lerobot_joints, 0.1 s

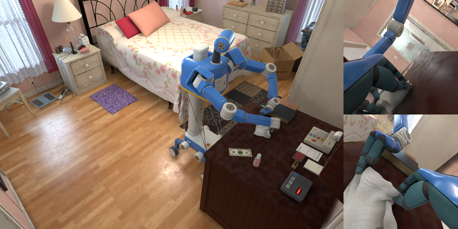R joints 72 29 -70 54 124 -62 -65, 627 22 864, -11 14 -98, -1 99 14, 1, tips 16 40 123, 21 56 125, 5 55 125. L joints 58 58 -82 96 0 33 58, 515 20 865, 12 -64 -76, 2 76 -65, 0, tips 13 -39 125, 17 -52 126, 6 -45 62. Torso joints 574. Base. Camera 1011 -1387 2121, -55 51 -66, 69 72 -2
{"right_j1.pos": 72.3, "right_j2.pos": 28.8, "right_j3.pos": -70.3, "right_j4.pos": 54.4, "right_j5.pos": 123.7, "right_j6.pos": -62.3, "right_j7.pos": -64.6, "right_grip.pos": 1, "right_thumb_x.pos": 16.0, "right_thumb_y.pos": 39.9, "right_thumb_z.pos": 122.9, "right_index_x.pos": 21.3, "right_index_y.pos": 55.9, "right_index_z.pos": 124.8, "right_middle_x.pos": 4.6, "right_middle_y.pos": 55.1, "right_middle_z.pos": 124.5, "left_j1.pos": 57.6, "left_j2.pos": 57.7, "left_j3.pos": -81.6, "left_j4.pos": 96.4, "left_j5.pos": -0.3, "left_j6.pos": 32.5, "left_j7.pos": 58.2, "left_grip.pos": 0, "left_thumb_x.pos": 13.5, "left_thumb_y.pos": -39.4, "left_thumb_z.pos": 125.2, "left_index_x.pos": 16.7, "left_index_y.pos": -51.7, "left_index_z.pos": 125.7, "left_middle_x.pos": 6.5, "left_middle_y.pos": -45.3, "left_middle_z.pos": 62.5, "t1.pos": 574.1, "forward.pos": 0.0, "left.pos": 0.0, "turn_left.pos": 0.0}

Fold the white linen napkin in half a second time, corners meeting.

{"right_j1.pos": 73.1, "right_j2.pos": 28.0, "right_j3.pos": -71.1, "right_j4.pos": 53.6, "right_j5.pos": 123.0, "right_j6.pos": -62.9, "right_j7.pos": -64.1, "right_grip.pos": 0, "right_thumb_x.pos": 16.3, "right_thumb_y.pos": 51.0, "right_thumb_z.pos": 118.9, "right_index_x.pos": 20.5, "right_index_y.pos": 46.6, "right_index_z.pos": 121.2, "right_middle_x.pos": 3.9, "right_middle_y.pos": 52.6, "right_middle_z.pos": 123.0, "left_j1.pos": 57.4, "left_j2.pos": 57.5, "left_j3.pos": -81.5, "left_j4.pos": 96.0, "left_j5.pos": -0.2, "left_j6.pos": 32.8, "left_j7.pos": 58.1, "left_grip.pos": 0, "left_thumb_x.pos": 16.1, "left_thumb_y.pos": -58.5, "left_thumb_z.pos": 118.1, "left_index_x.pos": 20.1, "left_index_y.pos": -33.5, "left_index_z.pos": 117.9, "left_middle_x.pos": 6.4, "left_middle_y.pos": -44.7, "left_middle_z.pos": 63.0, "t1.pos": 574.1, "forward.pos": 0.0, "left.pos": 0.0, "turn_left.pos": 0.0}
